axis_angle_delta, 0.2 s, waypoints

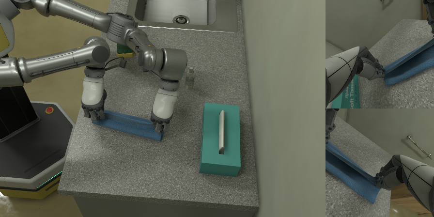R 608 197 46, 0 0 -100, 65 -76 0, 0, tips 17 42 135, 26 53 135, 8 54 137, -11 51 131. L 771 322 48, 0 0 -100, -60 80 0, 0, tips 17 -42 136, 25 -53 135, 9 -54 136, -11 -52 132. Camera 1247 -91 1003, -44 40 -81, 65 76 2

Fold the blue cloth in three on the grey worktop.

right position: -1.8 2.5 -1.2; rotation: -0.06 0.02 1.00 4.5; thumb: 0.4 3.2 -1.5; index: -0.6 -1.7 -0.8; middle: -0.2 -1.1 -0.6; ring: 0.0 0.0 0.0
left position: -2.0 2.5 -1.0; rotation: -0.08 0.02 -1.00 1.6; thumb: 0.5 -3.6 -1.7; index: -0.4 1.9 -0.9; middle: -0.3 1.1 -0.6; ring: 0.0 0.0 0.0
